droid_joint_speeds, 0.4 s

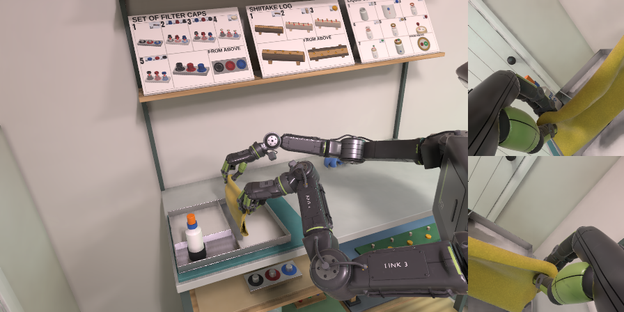R joints 73 25 -53 48 82 -41 -26, 757 -169 151, 37 24 -90, 76 47 44, 0, tips 20 44 123, 18 57 126, 6 49 123, -10 43 56, -22 42 51. L joints 64 2 -61 85 -5 -97 69, 621 -2 153, 42 13 -90, -86 -26 -44, 1, tips 15 -39 123, 25 -55 125, 9 -55 125, -10 -43 56, -22 -42 51. Torso joints 405. Base. Camera 309 729 699, 38 -83 -41, -92 -38 -9

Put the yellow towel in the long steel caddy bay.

[0.02, -0.08, 0.05, -0.20, 0.11, -0.03, -0.22, 1.00, 0.000, 0.000, 0.000, 0.000, 0.000, 0.000, 0.000, 0.000, 0.000, 0.000, 0.000, 0.000, 0.000, 0.000, 0.000, -0.01, -0.03, 0.00, -0.07, -0.01, 0.03, 0.02, 1.00, 0.000, 0.000, 0.000, 0.000, 0.000, 0.000, 0.000, 0.000, 0.000, 0.000, 0.000, 0.000, 0.000, 0.000, 0.000, 0.000, 0.000, 0.000, 0.000]
